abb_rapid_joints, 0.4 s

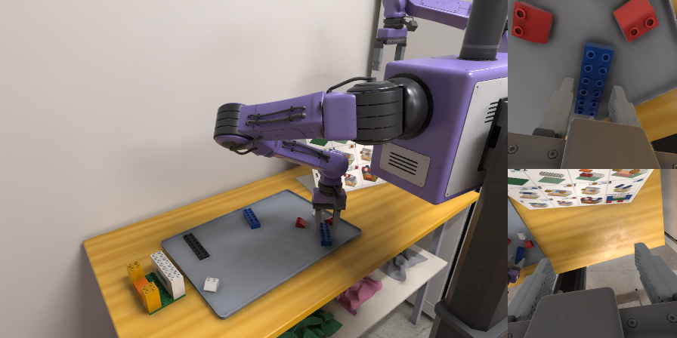R joints 127 54 75 93 65 131 172, 495 -277 474, 0 0 -100, 0 -100 0, 94. L joints 79 39 58 124 -101 -76 83, 302 115 47, 0 1 -100, -55 -84 0, 43. Torso joints 844. Base. Camera -330 700 640, 80 -42 -43, -47 -88 -2
T_ROB_R: MoveAbsJ [126.8,53.6,75.4,93.4,64.6,131.2,172.0], vmax, fine, tool0;
T_ROB_R: g_MoveTo 94.0;
T_ROB_L: MoveAbsJ [78.6,38.9,57.6,123.7,-100.7,-75.9,83.1], vmax, fine, tool0;
T_ROB_L: g_MoveTo 42.8;
Set_torso [844.3];
Set_base [0.0,0.0,0.0];

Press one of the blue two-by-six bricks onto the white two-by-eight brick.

T_ROB_L: MoveAbsJ [76.2,37.7,56.6,120.6,-103.6,-73.4,82.2], vmax, fine, tool0;
